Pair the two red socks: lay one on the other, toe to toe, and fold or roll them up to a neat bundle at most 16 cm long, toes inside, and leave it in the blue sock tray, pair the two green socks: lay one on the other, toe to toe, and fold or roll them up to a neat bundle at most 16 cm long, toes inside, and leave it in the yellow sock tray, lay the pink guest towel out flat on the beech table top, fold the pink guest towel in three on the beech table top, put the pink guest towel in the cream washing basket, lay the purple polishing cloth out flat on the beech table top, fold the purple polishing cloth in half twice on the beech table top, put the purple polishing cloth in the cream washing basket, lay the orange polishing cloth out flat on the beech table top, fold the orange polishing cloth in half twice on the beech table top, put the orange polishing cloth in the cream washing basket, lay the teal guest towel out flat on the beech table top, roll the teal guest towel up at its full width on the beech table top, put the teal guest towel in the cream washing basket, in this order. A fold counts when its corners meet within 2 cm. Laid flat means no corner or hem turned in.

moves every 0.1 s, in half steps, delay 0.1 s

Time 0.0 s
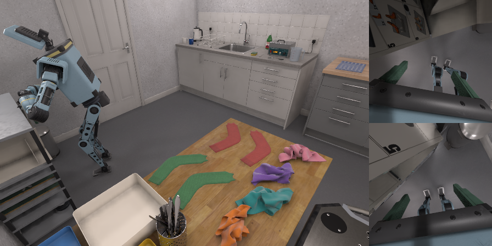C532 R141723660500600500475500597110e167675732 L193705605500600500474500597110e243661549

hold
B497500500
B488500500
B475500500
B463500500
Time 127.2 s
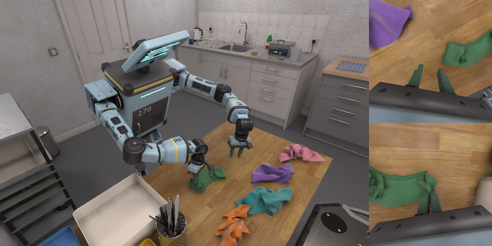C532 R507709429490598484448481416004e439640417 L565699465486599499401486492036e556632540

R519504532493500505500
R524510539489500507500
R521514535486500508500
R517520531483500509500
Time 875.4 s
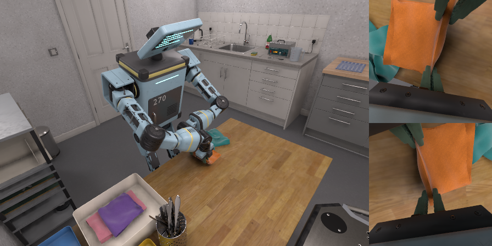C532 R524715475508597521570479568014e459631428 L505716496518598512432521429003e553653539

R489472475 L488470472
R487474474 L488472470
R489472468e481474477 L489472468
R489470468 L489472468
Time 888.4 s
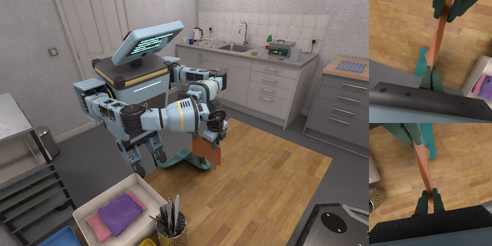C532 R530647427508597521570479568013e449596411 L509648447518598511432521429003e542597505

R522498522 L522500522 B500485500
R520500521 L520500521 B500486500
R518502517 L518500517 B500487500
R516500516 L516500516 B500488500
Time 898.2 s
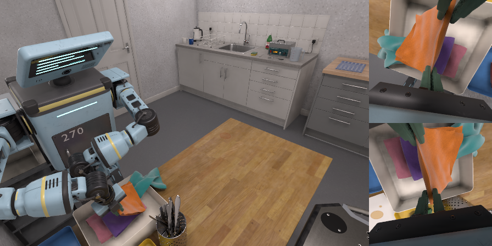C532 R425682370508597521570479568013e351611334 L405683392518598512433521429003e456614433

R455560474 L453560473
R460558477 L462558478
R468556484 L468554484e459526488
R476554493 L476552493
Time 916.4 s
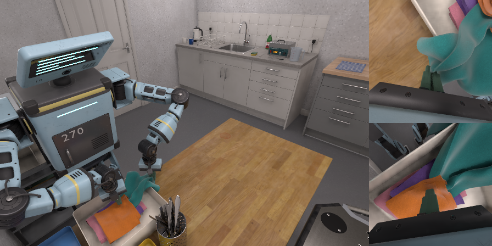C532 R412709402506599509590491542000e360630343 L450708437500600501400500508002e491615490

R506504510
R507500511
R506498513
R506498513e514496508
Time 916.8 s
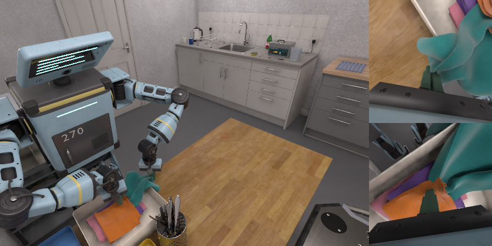C532 R413711404506599509590491542000e362631345 L450708437500600501400500508002e491615490

R506496513
R505486507
R502474501
R501454491
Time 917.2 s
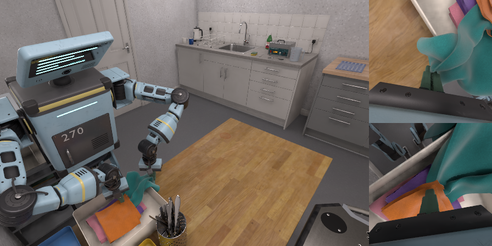C532 R414710406506599509590491542000e364630346 L450708437500600501400500508002e491615490

R497438482500500500514
R495436469500500500507
R492444458500500500504
R489448452
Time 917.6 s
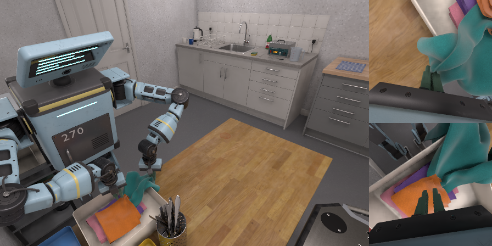C532 R414698402506599509590490542014e361623342 L450708437500600500400500508002e491615490

R489452452
R492470470
hold
hold
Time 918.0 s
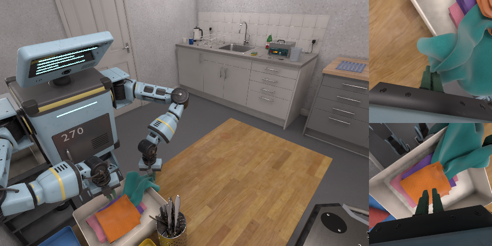C532 R412689393507599509590490542010e354617337 L450708437500600501400500508002e491615490

hold
R500500500
hold
hold
hold
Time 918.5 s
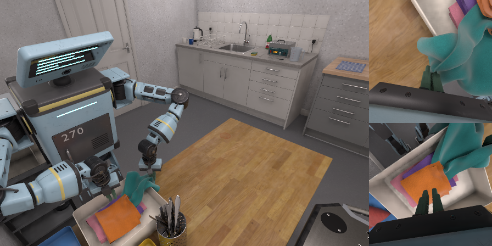C532 R411689394506599509590490542010e355617337 L450708437500600501400500508002e491615490

hold
R493494496500510500506
R487486495501520503500
R482482494501524503500
R480480495502522501500
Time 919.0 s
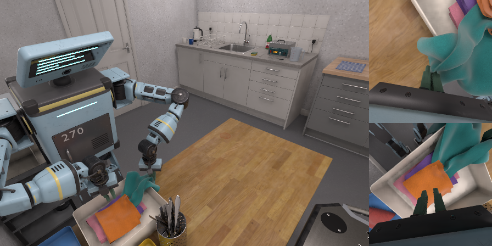C532 R410687393506599509594491533016e353616336 L450708437500600501400500508002e491615490

R476478493502522501500e476484489
R473476491502524504505
R470474492502524504500
R469474494501522503503
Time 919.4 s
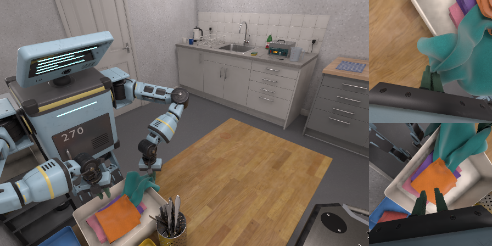C532 R404682391506599509598492516021e348613334 L450707437500600500400500508002e491615490

R467474493501522503500
R466474494501524503503
R467478497502524501500
R467482497502522501503
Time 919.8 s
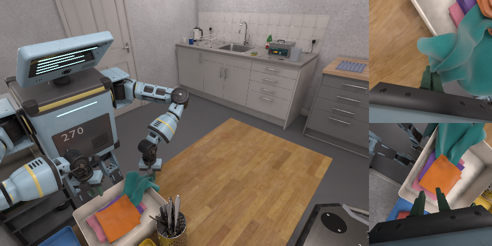C532 R397676390507599509600493499027e342611331 L450708437500600501400500508002e491615490

R467484497502522504500
R470486499502522504503
R475490499501524503500
R478494499501522503500
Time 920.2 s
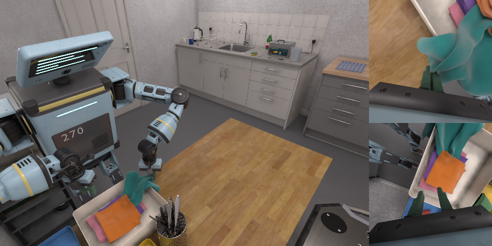C532 R391673390507599509598495482033e335610330 L450708437500600501400500508002e491615490

hold
R496500500502504501500
hold
hold
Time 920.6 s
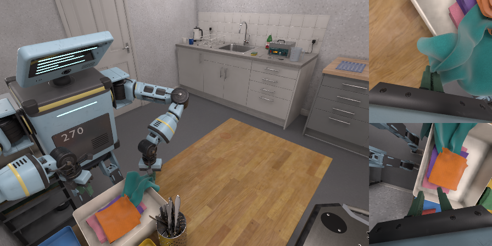C532 R388672390506599509596496474033e332610329 L450708437500600501400500508002e491615490

hold
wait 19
L507496504500508500500
L511490509500516500500
L516486512500520500500
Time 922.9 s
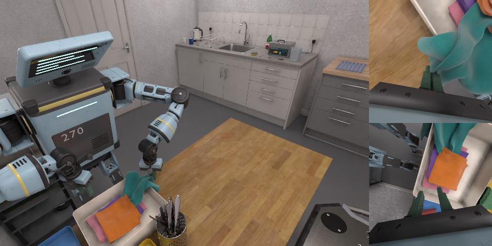C532 R388672390506599509597496474033e332610329 L451707437500600501401500512002e491615491

L520484514500520500500
L526484515500520500500
L529482514500520500500
L531482518500520500500
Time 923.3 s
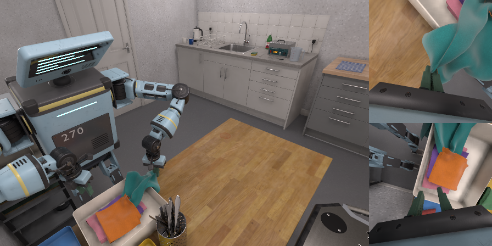C532 R388672390506599509597496474033e332610329 L456704440500600500404500526002e492611495

L535482520500520500500e503474532
L536484521502520501500
L539486520500520500500
L541490521500518500500
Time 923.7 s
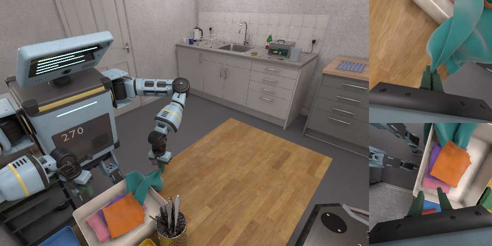C532 R388672390506599509597496474033e332610329 L463700444500600500409500540002e492606503

L544490521500518500500e497496542
L545490519500520500500
L545494519500520500500e496502539
L545496519501520498500
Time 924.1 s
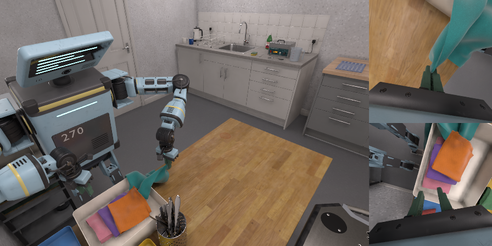C532 R388672390506599509597496474033e332610329 L471698448500600500414500551002e492604511

L544498521501520498500
L545496519500520500500
L540498519500520500500
R500500500 L538500518500520500500
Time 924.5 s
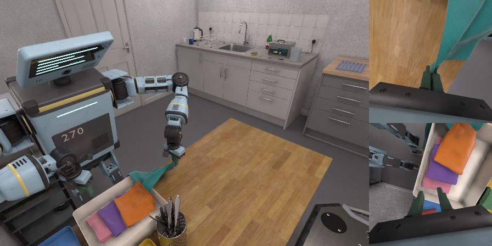C532 R388672390506599509597496474033e332610329 L482697453500600500424500565002e491604518

L535502516500520500500
L533502515500518500500
L530502513500518500500
L525500510500520500500
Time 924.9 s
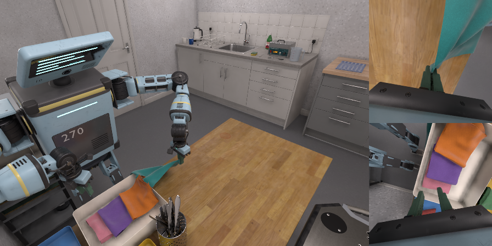C532 R388672390506599509597496474033e332610329 L489697456500600500433500574002e490604522

L521500508500518500500
L511500504500512500500
L503500502
hold
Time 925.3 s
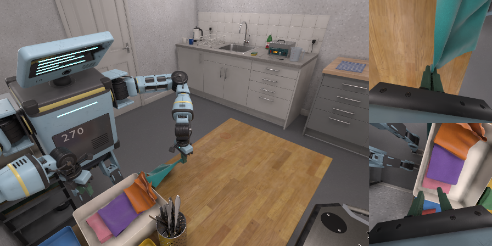C532 R388672390506599509597496474033e332610329 L493698457500600500442500581002e489604524

hold
hold
hold
hold
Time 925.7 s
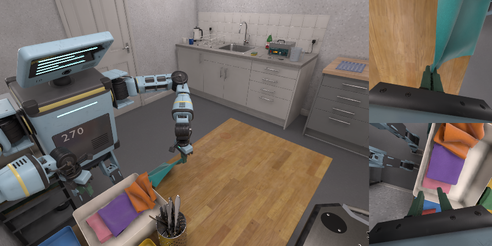C532 R388672390506599509597496474033e332610329 L493698457500600500442500582002e489604524

hold
hold
hold
hold
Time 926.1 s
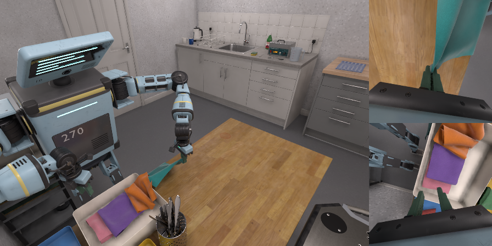C532 R388672390506599509597496474033e332610329 L493698457500600500442500582002e489604524

hold
hold
hold
hold
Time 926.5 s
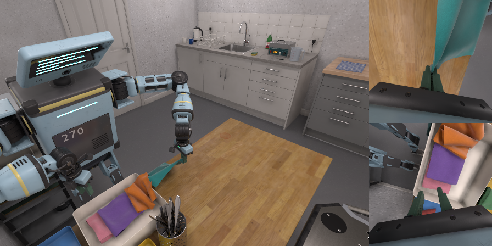C532 R388672390506599509597496474033e332610329 L493698457500600500442500582002e489604524

hold
hold
hold
hold
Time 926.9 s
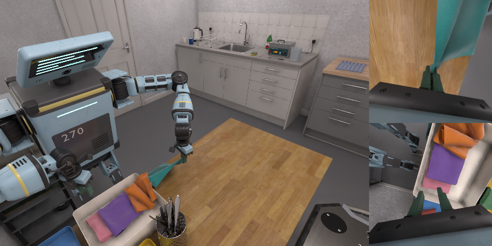C532 R388672390506599509597496474033e332610329 L493698457500600500442500582002e489604524

hold
hold
hold
hold
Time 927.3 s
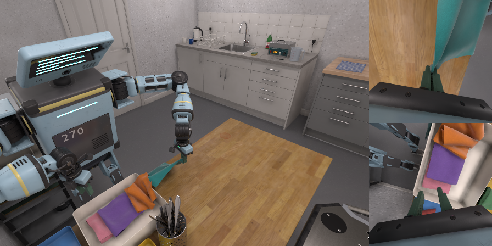C532 R388672390506599509597496474033e332610329 L493698457500600500442500582002e489604524

hold
hold
hold
hold
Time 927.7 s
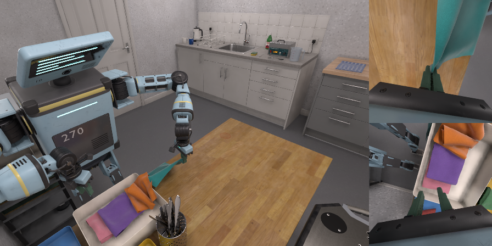C532 R388672390506599509597496474033e332610329 L493698457500600500442500582002e489604524

hold
hold
hold
hold
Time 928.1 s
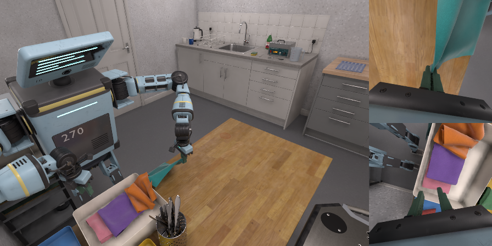C532 R388672390506599509597496474033e332610329 L493698457500600500442500582002e489604524

hold
hold
hold
hold
R512506503497488501504
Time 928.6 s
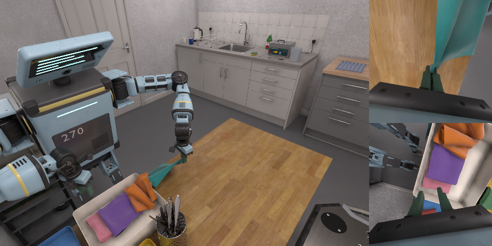C532 R388672390506599509597496474033e332610329 L493698457500600500442500582002e489604524

R525510505496476502500
R534514508496472502500e551496511
R540516511496472502500
R541518512496472502500
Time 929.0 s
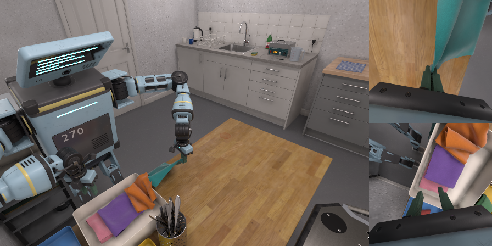C532 R393674391504600508599497488037e339610330 L493698457500600501442500582002e489604524

R543520513496472502500
R547522515496472502500
R552526518496472502505
R553530519496472502500
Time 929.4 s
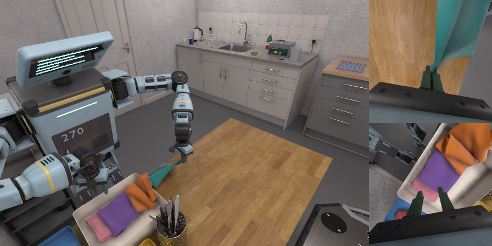C532 R402678393500600505600499509037e352611334 L493698457500600501442500582002e489604524

R551532520496472502504
R550534522496472502500
R550538522496474502500
R547540523496474502500
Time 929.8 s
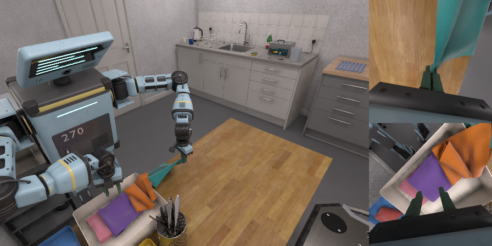C532 R414685398497600502595502530041e364615341 L493698457500600501442500582002e489604524

R543542522496472502500
R535542520496472502505
R529542514495472501503
R522540510496472500500
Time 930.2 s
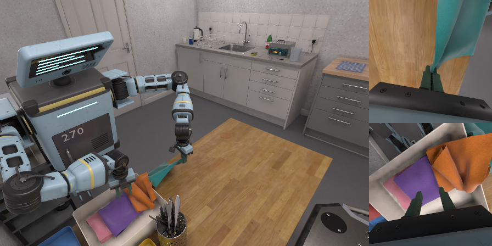C532 R422693402494600499589506546041e374619350 L493698457500600501442500582002e489604524

R516540509496472502500
R510536506496472502500e518508524
R506530506496474502500
R501518503497484501500
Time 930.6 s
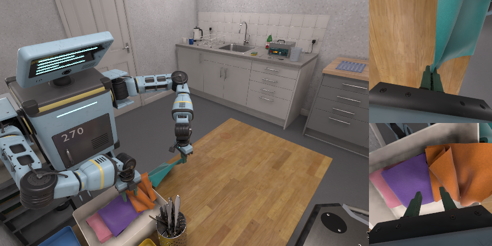C532 R426703404493600494575509565044e380623356 L493698457500600500442500582002e489603524

R497508501500494500505
hold
R503498499500502500497
hold
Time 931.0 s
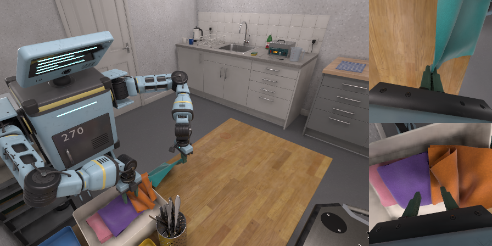C532 R426705405493599493570510571049e380623357 L493698457500600500442500582002e489603524

R500500500500500500500
hold
hold
hold
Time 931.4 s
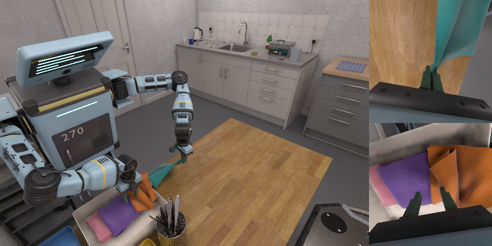C532 R427705405493599493570510570046e380623357 L493698457500600500442500582002e489603524

R487506499500514500495
R473512498500526500500
R477518500500518500495
R490522501500506500500
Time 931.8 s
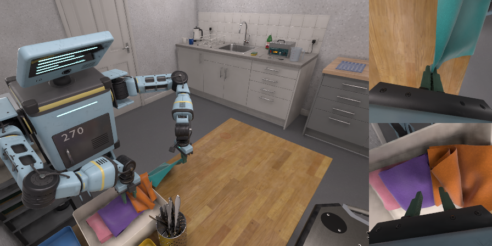C532 R424706405492599494577510563041e379624356 L493698457500600500442500582002e489603524

R498522503500502500495
R503518506
R507514508499500502500
R510510510498500503509
